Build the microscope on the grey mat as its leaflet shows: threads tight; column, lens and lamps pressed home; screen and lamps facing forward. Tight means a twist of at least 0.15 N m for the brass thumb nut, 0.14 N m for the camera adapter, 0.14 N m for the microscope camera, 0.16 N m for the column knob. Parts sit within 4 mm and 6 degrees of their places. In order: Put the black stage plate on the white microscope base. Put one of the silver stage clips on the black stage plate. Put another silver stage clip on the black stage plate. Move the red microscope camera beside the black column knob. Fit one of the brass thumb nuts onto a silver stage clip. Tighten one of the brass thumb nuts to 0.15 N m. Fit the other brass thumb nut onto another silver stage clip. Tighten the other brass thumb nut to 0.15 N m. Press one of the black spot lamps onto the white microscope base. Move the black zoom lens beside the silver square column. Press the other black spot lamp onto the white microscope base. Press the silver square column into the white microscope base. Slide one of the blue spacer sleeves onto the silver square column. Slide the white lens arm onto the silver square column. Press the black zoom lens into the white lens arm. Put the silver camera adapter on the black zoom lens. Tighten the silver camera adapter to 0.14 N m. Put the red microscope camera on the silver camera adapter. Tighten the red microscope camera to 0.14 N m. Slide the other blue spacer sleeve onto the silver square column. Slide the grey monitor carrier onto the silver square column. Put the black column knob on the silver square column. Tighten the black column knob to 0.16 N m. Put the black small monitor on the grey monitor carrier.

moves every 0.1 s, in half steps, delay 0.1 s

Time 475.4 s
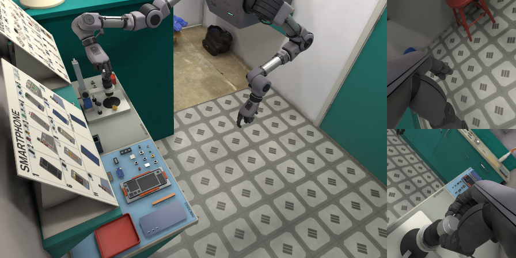C547 R406699521498600499568500427028t515524624i522567626m505568625r488542556l472540551e457653576 L587758510533594511580466549096t515512623i526395624m505394625r489460570l473464566e645669564

L497502499t500499501i500501501m500502500l500499496
L477512497505496504500t500495501i500505501m500505500
L453520495508494509500t500492501i499508501m500508500
R497498499 L422516489513492515500t500492501i499509500m500510500
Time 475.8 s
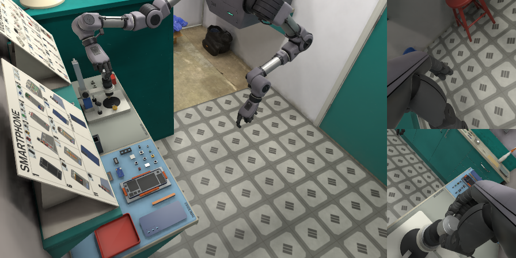C547 R406699521498600499568500427028t515524624i522567626m505568625r488542556l472540551e457653576 L584760510531594514580467549096t515509624i525400626m505397625r489460566l473463560e642673563

L401504485516492521500t500493501m500505500
L394490485516494521500t500495500i500502498m500505500
L395480489518496520500t500491501i501495500m500504500l500500499
L398472492518498520500t499500500i500499500m500501500
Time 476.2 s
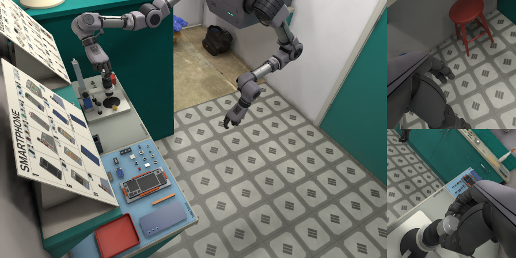C547 R406699521498600499568500427028t515524624i522567626m505568625r488542556l472540551e457653576 L562760507517595526582472550079t515500625i525407626m505405625r489460566l473463560e630685558

L397466490519500521500t500498500i500502500m500501500
L398462492519502521500t500493500i499508500m500504500r500500498l500500499
L397460493516502521500t500501499i500498499m500501500r500499500l500500501
L399462496518502520500i500499499m500499500r500500501l500500501
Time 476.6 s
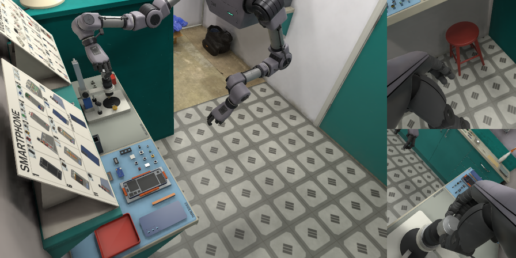C547 R406699521498600499568500427028t515524624i522567626m505568625r488542556l472540551e457653576 L539752506503592539586478546071t515495625i525409626m505409625r489460565l473463559e616694551

L399466496520504519500r500500501
L399468493520502519500
L395470493520500519500t500501500
L398474494520500519500
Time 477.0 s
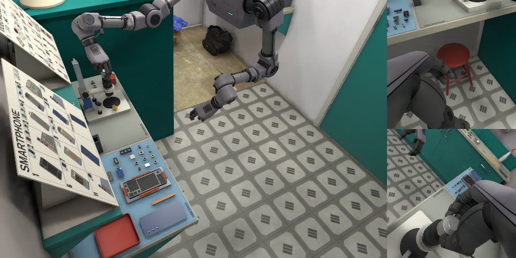C547 R406699521498600499568500427028t515524624i522567626m505568625r488542556l472540551e457653576 L516745505491585552590484542078t515499624i525407625m505407625r489460566l473463560e600701544

L393474494522500518500
L396476495521500516500
L396476495521500516500
L396476495521498516500
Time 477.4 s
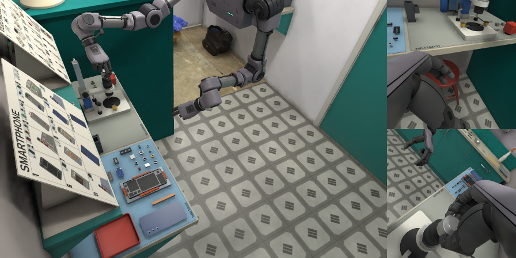C547 R406699521498600499568500427028t515524624i522567626m505568625r488542556l472540551e457653576 L493739505481574565591489539078t515500624i525407625m505407625r489460566l473463560e582703536

L396476495520498514500
L393474499520498514500
L396472500520498514500
L398470499520498514500
